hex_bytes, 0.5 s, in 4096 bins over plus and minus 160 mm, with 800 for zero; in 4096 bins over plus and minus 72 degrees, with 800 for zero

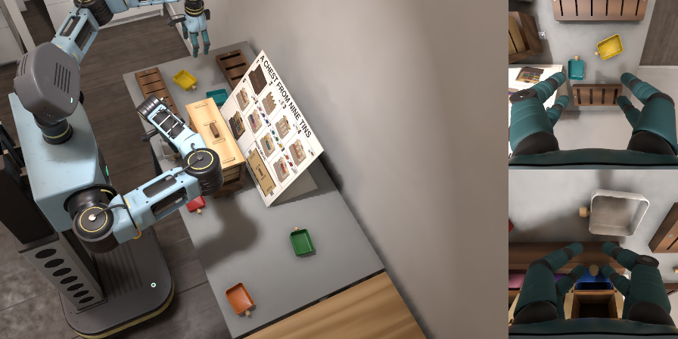R -139 1272 847, 31 94 15, -42 0 91, 24, tips 19 -21 131, 19 19 131, -19 19 131, -19 -19 131. L -104 1106 1127, 0 100 0, -41 0 91, 70, tips 19 43 131, 19 -43 131, -19 -43 131, -19 44 131. Base. Camera 1352, 7 86 51, 100 -8 0

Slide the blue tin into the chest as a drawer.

73B80383C800800800C2B8008008008008008008008008008008008008008008008008008005E4800800800800800800800800800800800800800800800
